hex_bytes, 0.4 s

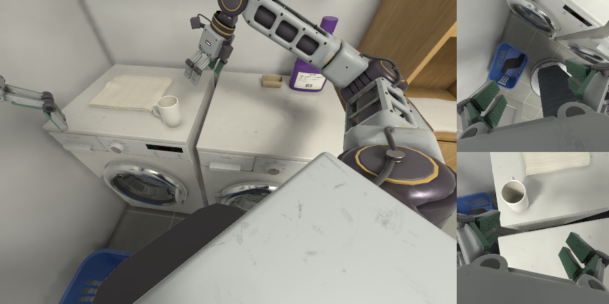R -84 292 566, -44 89 11, 53 16 83, 112. L -378 237 225, 0 100 0, 79 0 61, 112. Camera 483, 0 78 63, 100 0 0

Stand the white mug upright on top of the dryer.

93B64684F7C08566B5001800800800800800800000
